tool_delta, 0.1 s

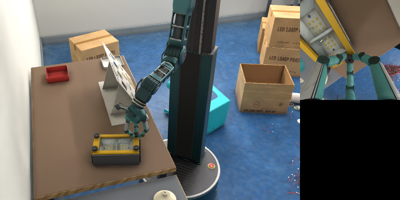R -58 1021 1163, 0 100 2, 83 -1 55, 18, tips 0 -19 152, 14 8 152, -15 8 151. Base. Camera 1117, 0 58 81, 100 0 0

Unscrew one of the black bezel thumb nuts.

R502497499502499470485t500518490i477486485m522487486 B500500500
